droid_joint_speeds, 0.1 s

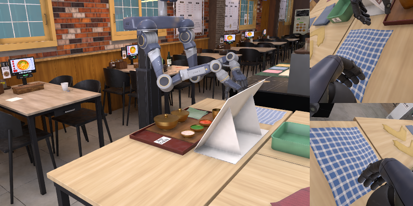R joints 11 39 -46 78 25 -68 3, 568 -12 97, 0 0 -100, 85 53 0, 48, tips 15 15 124, 21 79 125, 4 79 125, -13 79 121, -28 81 109. L joints 19 18 -10 97 28 -87 -39, 495 192 100, -1 0 -100, -81 59 0, 48, tips 15 -15 124, 21 -78 125, 4 -78 125, -13 -79 122, -27 -80 109. Torso joints 634. Base. Camera 1225 -1452 547, -64 72 -28, 75 66 -4

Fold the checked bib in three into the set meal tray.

[-0.28, 0.15, 0.07, -0.38, -0.37, 0.15, 0.62, 0.50, 0.000, 0.000, 0.000, 0.000, 0.000, 0.000, 0.000, 0.000, 0.000, 0.000, 0.000, 0.000, 0.000, 0.000, 0.000, 0.00, 0.37, -0.24, -0.60, -0.23, 0.47, 0.63, 0.50, 0.000, 0.000, 0.000, 0.000, 0.000, 0.000, 0.000, 0.000, 0.000, 0.000, 0.000, 0.000, 0.000, 0.000, 0.000, 0.000, 0.000, 0.000, 0.00]
